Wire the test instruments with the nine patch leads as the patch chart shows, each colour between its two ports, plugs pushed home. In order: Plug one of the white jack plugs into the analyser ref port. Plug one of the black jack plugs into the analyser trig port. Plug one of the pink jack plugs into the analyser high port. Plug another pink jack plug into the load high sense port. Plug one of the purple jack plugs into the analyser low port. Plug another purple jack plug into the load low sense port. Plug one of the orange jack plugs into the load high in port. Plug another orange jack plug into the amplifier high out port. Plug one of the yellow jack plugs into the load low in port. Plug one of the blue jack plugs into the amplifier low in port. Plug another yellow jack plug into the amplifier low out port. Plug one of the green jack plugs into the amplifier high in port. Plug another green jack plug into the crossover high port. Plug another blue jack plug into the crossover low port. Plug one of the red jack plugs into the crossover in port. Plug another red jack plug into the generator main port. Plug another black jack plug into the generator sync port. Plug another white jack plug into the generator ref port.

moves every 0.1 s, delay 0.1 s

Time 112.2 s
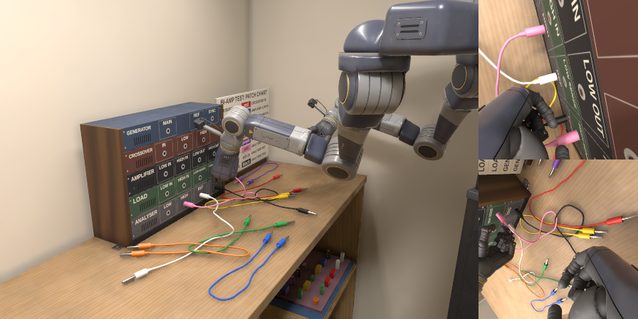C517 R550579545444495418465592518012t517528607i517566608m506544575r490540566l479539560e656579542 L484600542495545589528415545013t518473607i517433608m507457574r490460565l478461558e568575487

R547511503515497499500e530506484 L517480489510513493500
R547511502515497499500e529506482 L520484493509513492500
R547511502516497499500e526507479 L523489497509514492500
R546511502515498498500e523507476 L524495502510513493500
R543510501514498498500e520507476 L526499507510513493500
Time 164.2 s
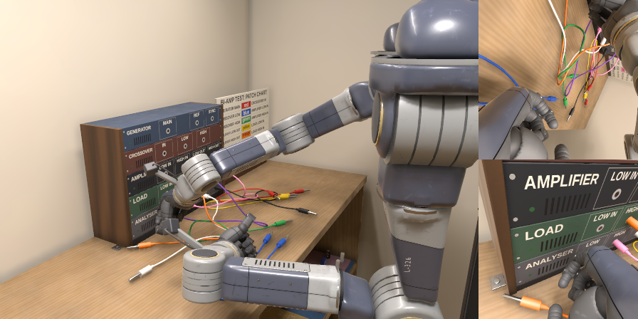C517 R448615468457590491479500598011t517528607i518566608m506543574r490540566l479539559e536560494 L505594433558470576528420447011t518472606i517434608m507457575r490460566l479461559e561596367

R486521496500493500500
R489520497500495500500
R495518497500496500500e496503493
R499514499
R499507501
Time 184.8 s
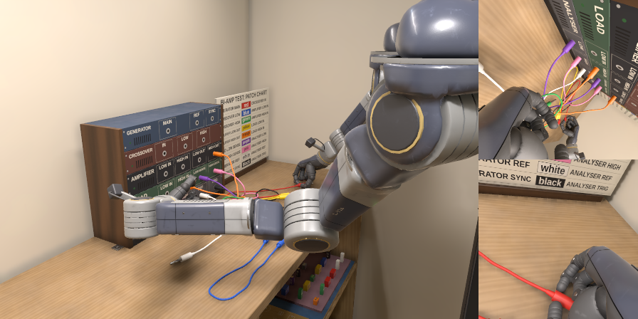C517 R555626573469594485459501591008t518531606i518561608m506546563r490543555l478542550e614520519 L474585464550467580513412455011t518472606i517434608m507457575r490460566l479461559e531577398

R488469486500507501500t499498500m500499506r500498506l500499504 L501500506501508516500
R477467477500512502500m500500506r500497505l501498507 L502500505501508516500
R470469472500515502500m500500506r500499506e514494492 L502499505500508516500
R469471471500516502500m500499505r500500504l500500502e510501495 L501499506500508516500
R469471471500516502500m500499504r500501503l500500502e503504499 L502500506500508515500
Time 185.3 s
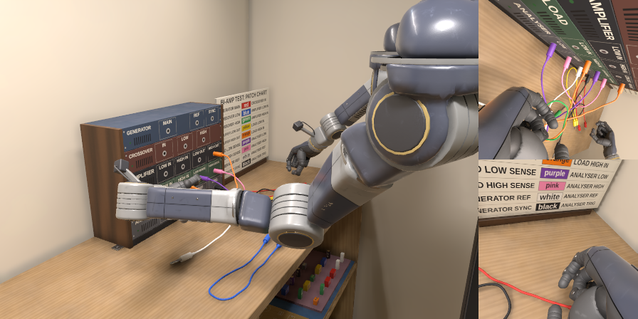C517 R543610563464593492478500598013t517528607i517566608m507544571r490540563l479540557e620511515 L476586467569485570532419451011t518472606i517434608m507457575r490460566l479461559e526574398

R469472470500517502500r500500502e494504504 L502500506500508515500
R469472470500517502500r500500502e486505508 L502500506500508516500
R468471470500516502500e475501512 L502499506501508516500
R468472470500516502500l501499501e466499514 L503499506501509516500
R469472471500517502500e458500514 L503499506500509516500
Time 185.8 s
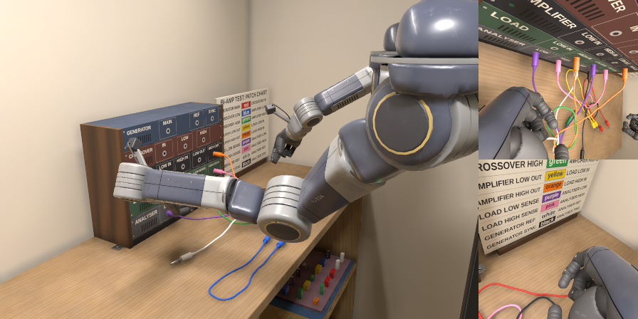C517 R527595549460591503507499600012t517528607i517566608m507544574r490541566l478540559e615512518 L477587471580505559545430445011t518472606i517434608m507457575r490460566l479461559e521571399

R469473471500517502500e455500514 L503499507500508516500
R471474473500515501500e452499511 L503499507500508516500
R477480478500512501500e460499507 L504499506500508516500
R485486485500508501500e472500503 L504499506501508516500
R493493492500504500500e484499501 L504499506501508516500
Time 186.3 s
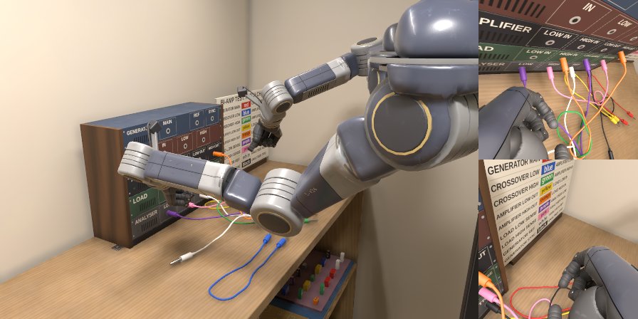C517 R510581535459590516537500593012t517528607i517566608m507544574r490541566l479539559e593512524 L478588475583533544555447435011t518472606i517434608m507457575r490460566l479461559e520569400

L505499506500508516500
R501499499 L504499506500508516500
L504499506501508515500
L504499506501508515500
L504499506500509516500
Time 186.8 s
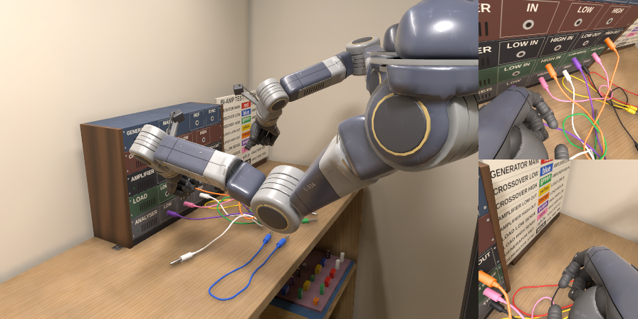C517 R509580534460590517539500592012t517528607i517566608m507544574r490541566l479539559e589511524 L480589478576557532557465426011t518472606i517434608m507457575r490460566l479461559e520568401

L505499505500509516500
L505500505501508516500
L505500506501508516500
L505500506500508516500
L505500505500508516500
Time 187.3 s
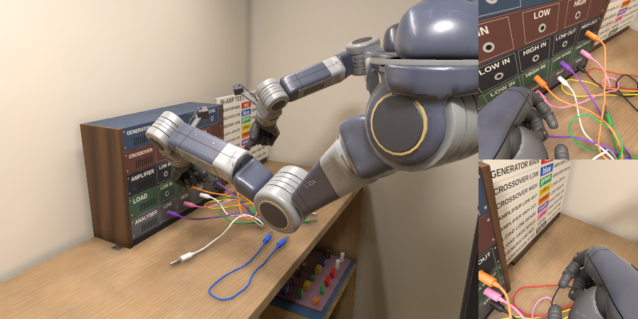C517 R509580534460590517539500592012t517528607i517566608m507544574r490541566l479539559e589511524 L481590482558579520552483416011t518472606i517434608m507457575r490460566l479461559e522568402

L505500505501508515500
L506500505501508515500
L506501505500508515500
L504500504500506512500
L503500502501504508500
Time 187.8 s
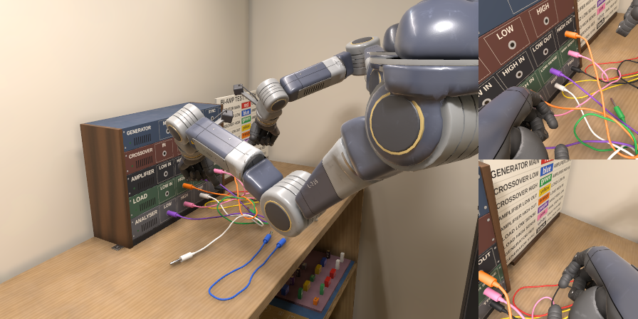C517 R509580534460590517539500592012t517528607i517566608m507544574r490541566l479539559e589511524 L483591485536592513542497409011t518472606i517434608m507457575r490460566l479461559e525570402

hold
L501499499
L500499499500500500500
hold
B500499499
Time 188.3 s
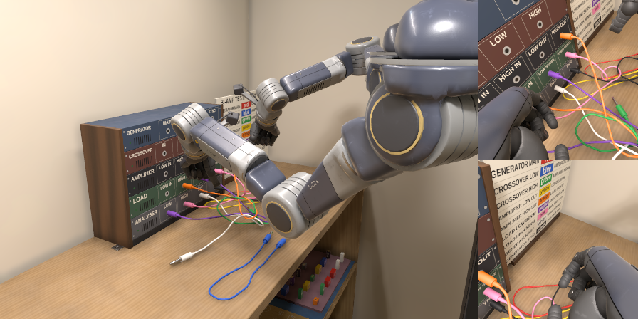C517 R509580534460590517539500592012t517528607i517566608m507544574r490541566l479539559e589511524 L483591486532594513539499408011t518472606i517434608m507457575r490460566l479461559e525571402

B499492494
B498481485
B497468475
B496458467
B494452462
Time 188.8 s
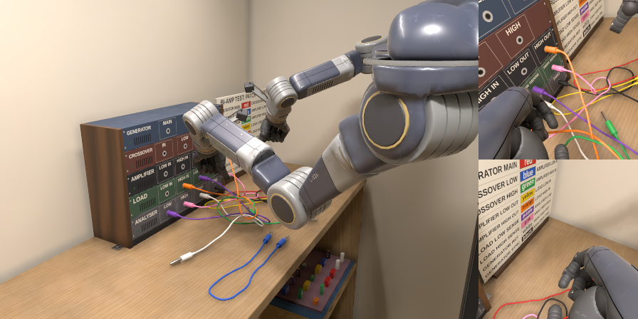C517 R521579546461590520544499590012t517528607i517566608m507544574r490541566l479539559e598511531 L492591500533594512534500406011t518472606i517434608m507457575r490460566l479461559e529570412

B494451461
B494453462
B495458466
B496466473
B498477481
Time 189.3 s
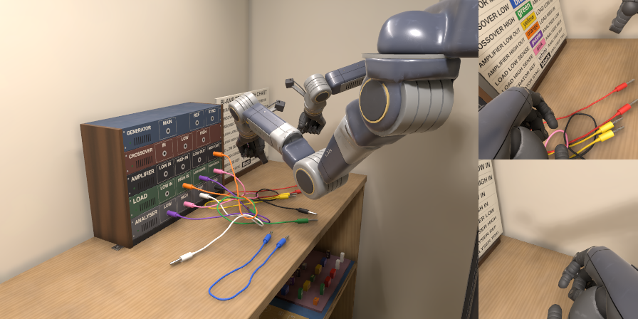C517 R556580579464590524556500583012t517528607i517566608m507544574r490541566l479539559e629511551 L521591537533594506520499402011t518472606i517434608m507457575r490460566l479461559e544571443

B499489491
hold
hold
hold
hold
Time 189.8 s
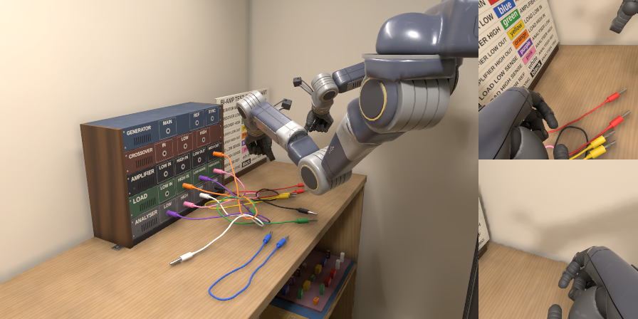C517 R561579582465590526558499582012t517528607i517566608m507544574r490541566l479539559e637511556 L525591541534594506518500402011t518472606i517434608m507457575r490460566l479461559e548571450

hold
hold
hold
hold
hold
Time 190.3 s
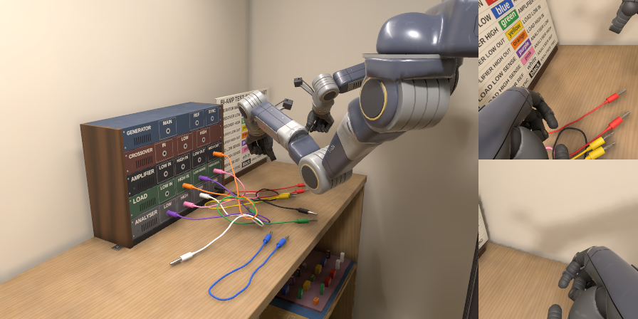C517 R562580583465590525558500581012t517528607i517566608m507544574r490541566l479539559e637511555 L526591542534594505518499402011t518472606i517434608m507457575r490460566l479461559e548570451

L504509501500499499500
L508521504501497498500
L511532505501495496500
L512540506502494495500
L513543507502494496500
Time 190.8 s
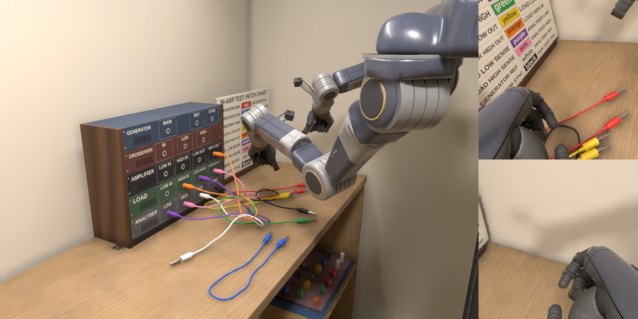C517 R562580583465590525558500581012t517528607i517566608m507544574r490541566l479539559e637511555 L529602544538592508523499403011t518472606i517434608m507457575r490460566l479461559e550573449

L514542507502494496500
L515536504502495497500
L515529500501497498500
L510520499
L504514498
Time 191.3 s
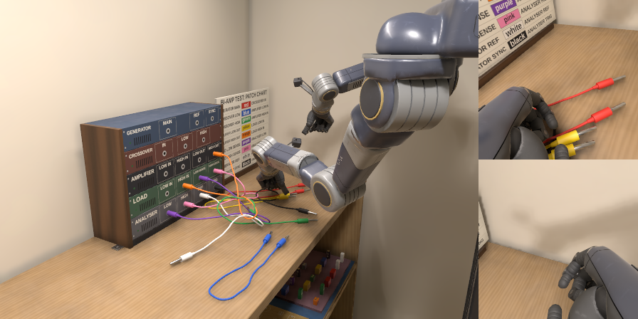C517 R562580583465590525558500581012t517528607i517566608m507544574r490541566l479539559e637511555 L537622547542590513531500405011t518472606i517434608m507457575r490460566l479461559e555578445

L502508495
L502504492
L503504492
L503504492
L503501492
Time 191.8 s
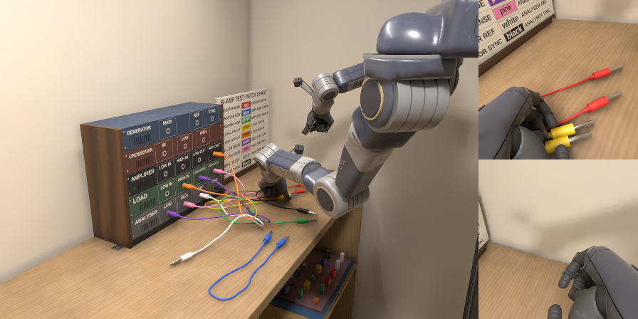C517 R562580583465590525558500581012t517528607i517566608m507544574r490541566l479539559e637511555 L538626545542590514531500405012t518472606i517433608m507457575r490460566l479461559e556580442

L503500492t499500500
L501500496i500502500
L499502501
L499504502
L500504500t500499500i500501500
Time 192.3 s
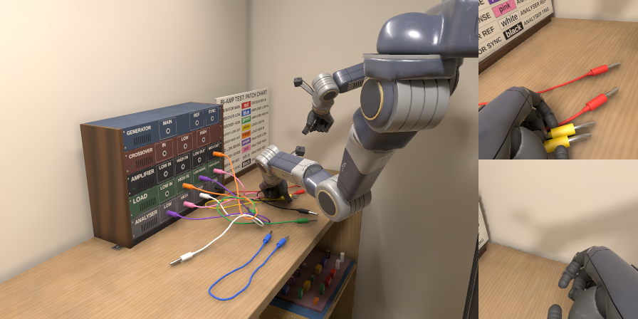C517 R562580583465590525558500581012t517528607i517566608m507544574r490541566l479539559e637511555 L539627544542590514531500405012t517473607i517434608m507457575r490460566l479461559e556582441

L500504499
Lt500498500
Lt500497499i500501500
Lt501492497i501506498m500500498r500500498l500500499
Lt501486494i502512495m500500497r500500497l500500497
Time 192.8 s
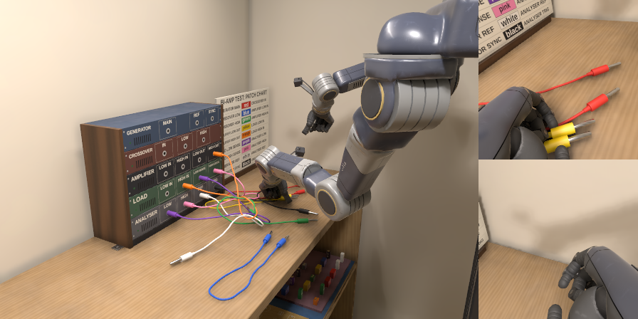C517 R562580583465590525558500581012t517528607i517566608m507544574r490541566l479539559e637511556 L538627544542590514531500405012t518473607i518435607m507457575r490460566l479461559e556582441

Lt502481491i503516492m500500497
Lm500500497r500500497l501500497
L501502498m500500497r500500497l501499498
Lt501481491m500500497r500500497l500499498
Li503516493m500500497r500500497l500500498
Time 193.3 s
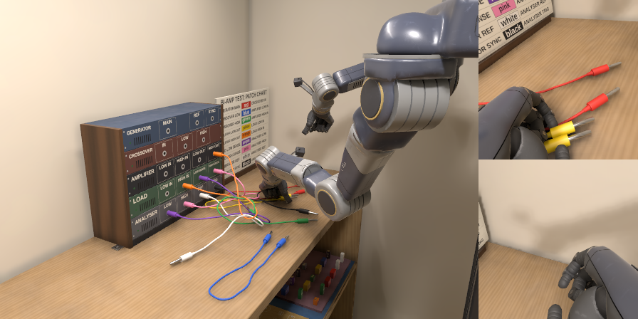C517 R562580583465590525558500581012t517528607i517566608m507544574r490541566l479539559e637511556 L538627544542590514531500405011t518472607i518436606m507456570r490460561l479460555e556582441

Lm500500497r500500497l500500498
Lm500500497l500499498
Lm500500497r500499498l500499498
Lm500500497
Lm500499498r499499499l500499499
